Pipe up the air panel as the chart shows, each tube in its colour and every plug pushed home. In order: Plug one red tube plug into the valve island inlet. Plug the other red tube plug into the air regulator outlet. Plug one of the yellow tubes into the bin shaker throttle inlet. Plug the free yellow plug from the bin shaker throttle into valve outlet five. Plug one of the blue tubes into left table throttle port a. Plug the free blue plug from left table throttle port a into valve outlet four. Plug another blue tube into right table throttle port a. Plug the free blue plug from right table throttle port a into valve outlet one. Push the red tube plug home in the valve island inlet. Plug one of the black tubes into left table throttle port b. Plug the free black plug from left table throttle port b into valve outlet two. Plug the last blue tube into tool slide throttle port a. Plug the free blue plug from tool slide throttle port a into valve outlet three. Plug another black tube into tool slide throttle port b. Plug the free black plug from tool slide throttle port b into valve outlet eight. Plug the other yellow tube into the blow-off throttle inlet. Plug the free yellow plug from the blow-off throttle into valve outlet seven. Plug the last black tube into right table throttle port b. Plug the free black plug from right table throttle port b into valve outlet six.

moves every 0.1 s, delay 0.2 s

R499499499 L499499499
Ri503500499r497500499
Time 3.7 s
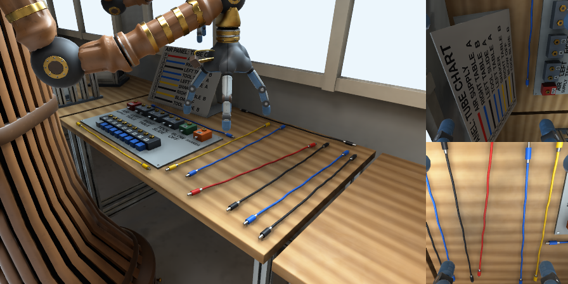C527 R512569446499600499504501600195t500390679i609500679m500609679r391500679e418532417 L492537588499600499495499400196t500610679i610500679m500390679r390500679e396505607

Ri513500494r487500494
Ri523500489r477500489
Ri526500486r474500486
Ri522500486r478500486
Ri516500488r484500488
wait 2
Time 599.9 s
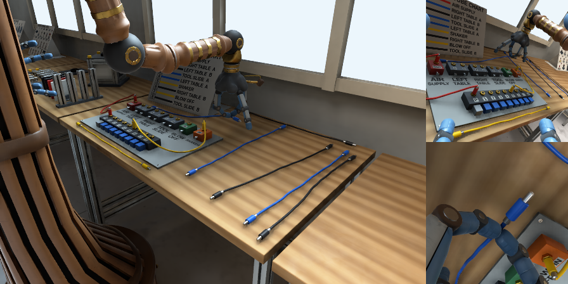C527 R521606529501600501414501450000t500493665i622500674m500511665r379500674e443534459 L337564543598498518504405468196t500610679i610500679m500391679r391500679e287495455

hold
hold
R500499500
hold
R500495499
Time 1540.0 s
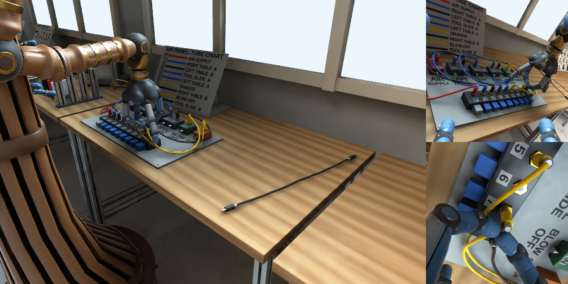C527 R441606500499600500589500546000t500492665i616500676m500510665r384500677e386528413 L336564543598498518504405468196t500610679i610500679m500391679r391500679e287495455

R500504501
R500504501
hold
hold
hold
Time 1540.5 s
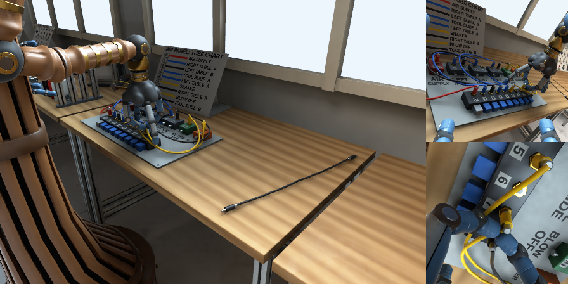C527 R441607500499600500589500546000t500492665i616500676m500510665r385500677e386528413 L336564543598498518504405468196t500610679i610500679m500391679r391500679e287495455

R501500500t500510492i499500501m500486490
R501499500t500509493m500487491
R501498500m500488491
R501498500t500508493m500489492
Rt500508494
Rm500490493
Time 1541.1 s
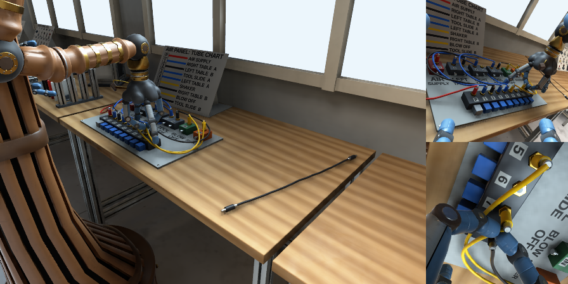C527 R441606500499600500589500546000t500492665i616500677m500510665r385500677e386528413 L337564543598498518504405468196t500610679i610500679m500391679r391500679e287495455

Rt500507494
Ri501500499r499500500
Ri502500499m500491493r498500499
Rt500504495i509500495m500494494r491500496
Rt500498497i517500491m500501497r483500491
R501500501t500493498i522500487m500505498r477500486
Rt500493498i520500487m500506498r478500485
Rt500494499i515500489m500505500
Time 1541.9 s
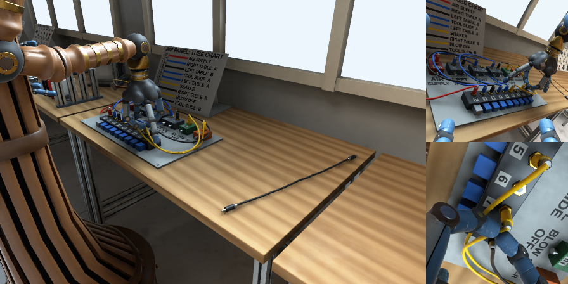C527 R441606500499600500589500546001t500490664i627500671m500511664r373500671e386528413 L337564543598498518504405468196t500610679i610500679m500391679r391500679e287495455

Rt500498500
Ri504500496r497500497
Ri503500497
R501499500
R501498500i505500496
R501498500
